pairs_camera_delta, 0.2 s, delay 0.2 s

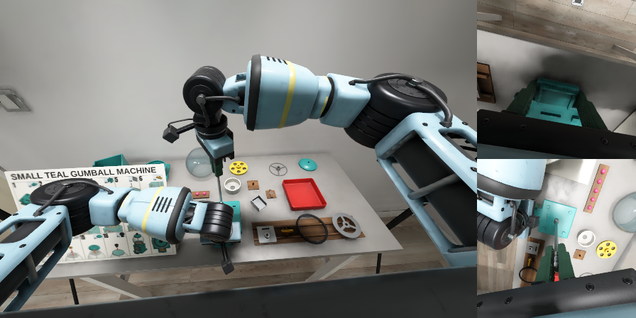R -58 30 430, 0 74 67, -53 -57 63, 7. L -52 274 534, -1 62 79, -100 4 -5, 64. Base. Camera 577, 0 -74 -67

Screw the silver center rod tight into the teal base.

R: position x=+0 y=+1 z=+1 rotation rx=+0.0 ry=+35.7 rz=+32.4 grip=-7 | L: position x=+0 y=+0 z=+0 rotation rx=+0.0 ry=+0.2 rz=+0.0 grip=-14 | base forward=+0 left=+0 turn_left=+0.0
